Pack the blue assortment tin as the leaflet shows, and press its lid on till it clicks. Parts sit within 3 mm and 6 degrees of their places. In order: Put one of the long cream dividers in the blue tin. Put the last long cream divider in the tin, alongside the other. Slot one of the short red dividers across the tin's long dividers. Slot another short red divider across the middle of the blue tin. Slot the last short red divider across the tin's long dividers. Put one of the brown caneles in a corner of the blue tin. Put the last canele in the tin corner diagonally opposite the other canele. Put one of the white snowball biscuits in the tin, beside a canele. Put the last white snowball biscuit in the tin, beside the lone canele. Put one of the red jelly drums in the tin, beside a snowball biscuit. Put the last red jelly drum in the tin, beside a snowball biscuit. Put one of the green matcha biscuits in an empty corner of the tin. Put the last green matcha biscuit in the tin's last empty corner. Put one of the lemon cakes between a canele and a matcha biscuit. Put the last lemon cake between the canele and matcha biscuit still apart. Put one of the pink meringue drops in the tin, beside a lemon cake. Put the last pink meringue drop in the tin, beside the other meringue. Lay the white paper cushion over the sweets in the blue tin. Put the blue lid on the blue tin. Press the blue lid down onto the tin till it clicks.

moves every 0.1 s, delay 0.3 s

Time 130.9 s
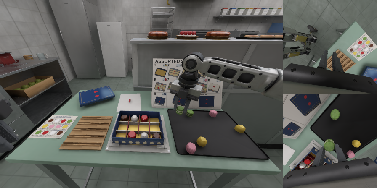C533 R537575339500600500581500442033e594529296 L411559286500600500456500590016e366529235

R469510501501505500500
R484515501501502500500
R495519500
R500517500
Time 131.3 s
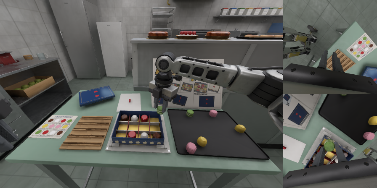C533 R515576340500600499570499428033e578529306 L411559286500600500456500590016e366529235

R500512500
R500506500
hold
hold
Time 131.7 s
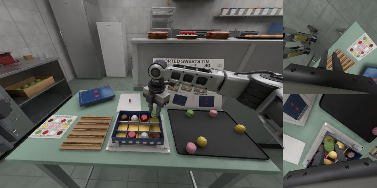C533 R510583340500600500568500427033e574532307 L411559286500600500456500590016e366529235

R500508499
R500516498
R500517498e500504500
R500512499
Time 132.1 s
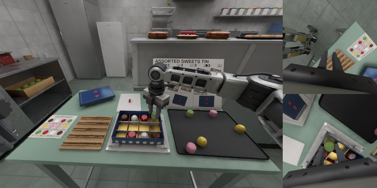C533 R510585340500600500568500427033e575533307 L411559286500600500456500590016e366529235

R500506500
hold
hold
R500501500499500500504
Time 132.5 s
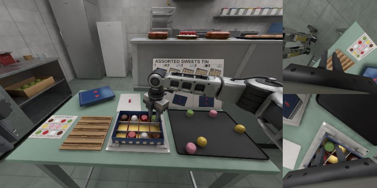C533 R510591339500600500568500427033e575535307 L411560286500600500456500590016e366529235

hold
R500500500500500500500
hold
R500497500
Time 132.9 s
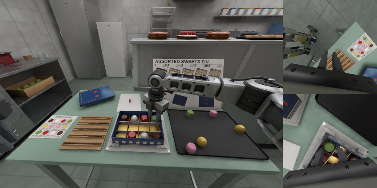C533 R510592339500600499568500427037e575536307 L411560286500600500456500590016e366529235

R500493500
R500485500
R500476500
R510475502
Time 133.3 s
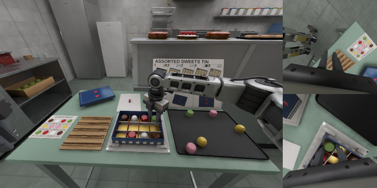C533 R510591339500600500568500427037e575536307 L411560286500600500456500590016e366529235

R526480507
R540488511
R548494514
R551498515500501500509e528497485
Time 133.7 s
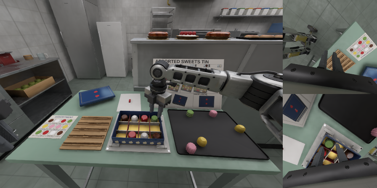C533 R514582340500600500568500427037e576532307 L411560286500600500456500590016e366529235

R552500514
R552502514
R552506514
R548512513
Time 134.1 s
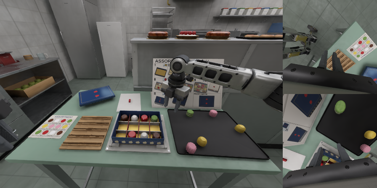C533 R534579346500600500568500427046e588530301 L411559286500600500456500590016e366529235

R542519512
R532520509
R520516505e505501496
R510510503e501498500
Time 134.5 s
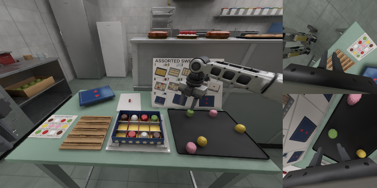C533 R555582352500600500568500427046e597532294 L411559286500600500456500590016e366529235

Re500501500
hold
hold
R500500500500500500500
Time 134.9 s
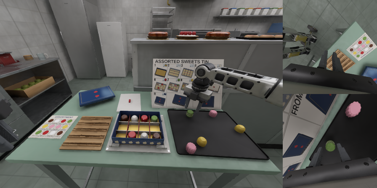C533 R563589354500600500568500427046e600534292 L411560286500600500456500590016e366529235

R500502500
R500507500
R501509500500499500500
R501509500
R501506500
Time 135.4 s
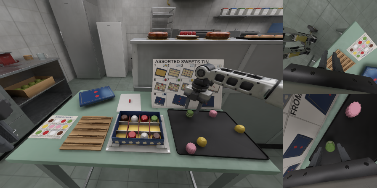C533 R563590354500600500568500427046e600535292 L411560286500600500456500590016e366529235

hold
hold
R500500500500500500489
hold
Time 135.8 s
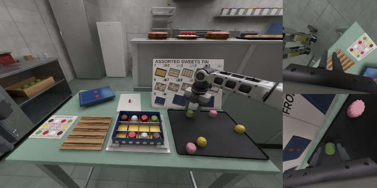C533 R564593354500600500568500427046e600536292 L411560286500600500456500590016e366529235

hold
hold
hold
hold
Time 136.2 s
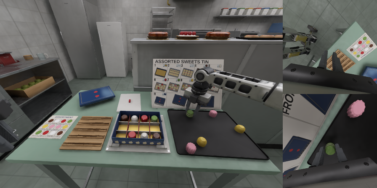C533 R564593354500600500568500427035e600536292 L411560286500600500456500590016e366529235

R499500500500500500497
R500500500500500500508
R500500500
R500500500500500500508
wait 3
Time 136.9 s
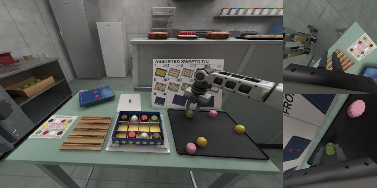C533 R564593354500600500568500427034e600536292 L411560286500600500456500590016e366529235

hold
hold
R500500501
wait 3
R500495500
R500489500
R500479500
R498472499
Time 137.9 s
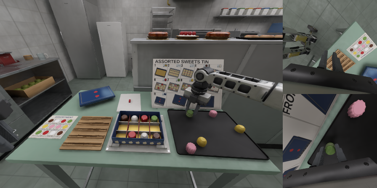C533 R564593354500600500569500427034e600536292 L411560286500600500456500590016e366529235

R487468494
R473470488
R460478484e491489507
R452489481e487491510
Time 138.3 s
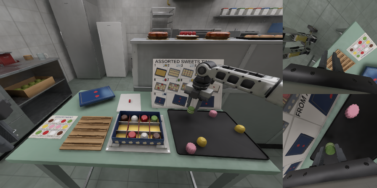C533 R563585354500600500568500427034e600533292 L411560286500600500456500590016e366529235

R449496480
R448499480500500500500
R448500480
R448500479
